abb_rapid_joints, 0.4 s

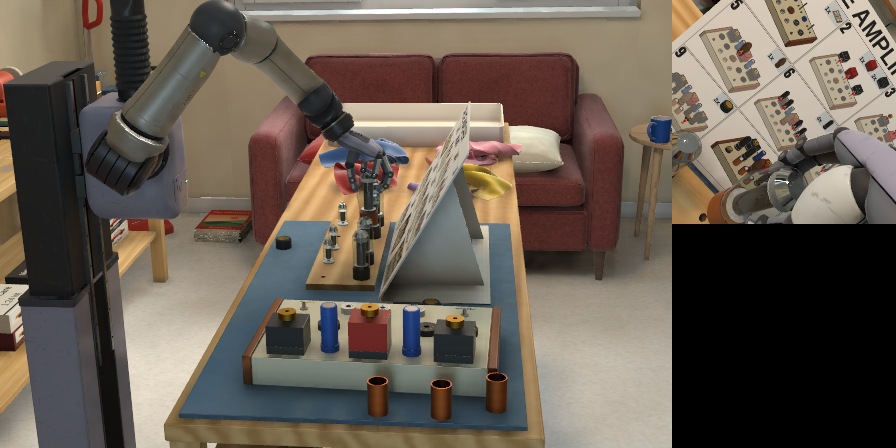R joints 145 1 48 108 -83 -46 97, 467 84 148, 1 0 -100, 100 0 1, 34, tips 13 14 104, 20 62 105, 5 61 105, -8 35 47. Torso joints 731. Base. Camera 669 -1846 718, -13 94 -31, 99 13 -3
MoveAbsJ [145.0,1.3,48.5,108.3,-82.9,-46.4,97.4], vmax, fine, tool0;
g_MoveTo 34.4;
Set_thumb [12.7,14.4,104.3];
Set_index [19.8,61.6,105.5];
Set_middle [5.4,61.2,104.9];
Set_ring [-8.4,35.4,47.5];
Set_torso [730.7];
Set_base [0.0,0.0,0.0];

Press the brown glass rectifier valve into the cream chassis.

MoveAbsJ [150.7,15.5,51.7,108.6,-75.3,-54.4,80.5], vmax, fine, tool0;
g_MoveTo 19.3;
Set_thumb [13.7,34.9,99.9];
Set_index [18.8,50.5,102.5];
Set_middle [4.9,50.9,101.7];
Set_ring [-8.4,35.1,47.6];
Set_base [0.1,0.0,0.0];
